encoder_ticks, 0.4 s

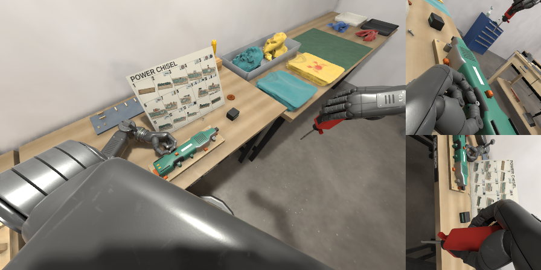R joints 66 54 -46 98 -71 82 99, 469 -210 268, 42 17 -89, -37 93 0, 29, tips 15 24 124, 21 68 125, 5 69 126, -13 69 121, -27 64 110. L joints -19 32 19 95 113 -93 -15, 224 264 50, -47 -85 -26, -87 48 0, 0, tips 18 -36 106, 19 -54 108, 6 -44 68, -10 -41 61, -21 -40 55. Torso joints 373. Base. Head 26 57. Camera 54 30 592, 48 23 -84, 43 -90 0
2803,2663,1521,3159,1235,2975,3179,29,15,24,124,21,68,125,5,69,126,-13,69,121,-27,64,110,1827,2410,2266,3126,3337,985,1876,0,18,-36,106,19,-54,108,6,-44,68,-10,-41,61,-21,-40,55,373,0,0,2048,2341,2700

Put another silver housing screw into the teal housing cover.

2804,2663,1521,3160,1236,2976,3179,15,18,61,109,20,46,118,4,57,120,-12,65,121,-27,64,110,1826,2411,2268,3132,3339,986,1881,1,18,-38,105,20,-51,107,6,-44,69,-10,-41,62,-21,-40,55,373,0,0,2048,2341,2700
